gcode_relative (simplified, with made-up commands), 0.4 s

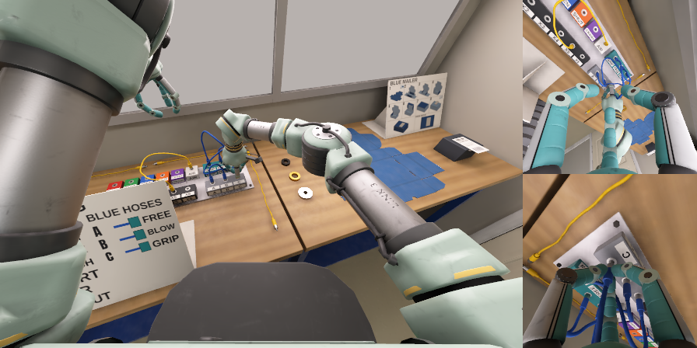R 606 102 71, 17 6 -98, -67 74 -7, 7, tips 0 -13 144, 9 5 144, -10 6 144. L 599 277 345, 17 -13 -98, 97 21 14, 38, tips 0 27 147, 23 -13 147, -23 -13 147. Base. Head 0 46. Camera 108 1 577, 69 0 -72, 0 -100 0

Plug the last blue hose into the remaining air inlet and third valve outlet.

T1 G91 G1 X-0.6 Y-0.1 Z-14.5 A0.0 B0.0 C0.0 S26.7
T2 G91 G1 X-0.4 Y-0.2 Z0.2 A0.0 B0.0 C0.0 S37.8
